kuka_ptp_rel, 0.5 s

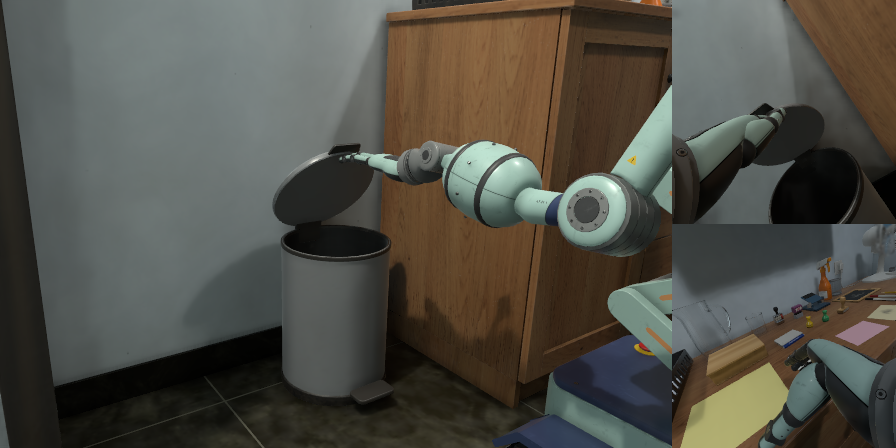R joints -8 75 54 122 76 -83 84, 447 -464 913, 55 51 -66, 67 -74 -1, 96, tips 15 -12 123, 21 106 124, 4 106 125, -13 107 122. L joints 14 15 -6 88 3 -31 14, 663 283 463, 53 1 -85, -85 -3 -53, 28, tips 56 -104 74, 26 -141 101, 4 -153 102, -18 -145 97. Torso joints 77. Camera -208 974 720, 79 -54 -27, -56 -83 2

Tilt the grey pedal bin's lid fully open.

L: PTP_REL {A1 20.48, A2 -2.25, A3 -3.25, A4 -20.07, A5 1.69, A6 -1.52, A7 -2.27}
L: GRIP(29.2)
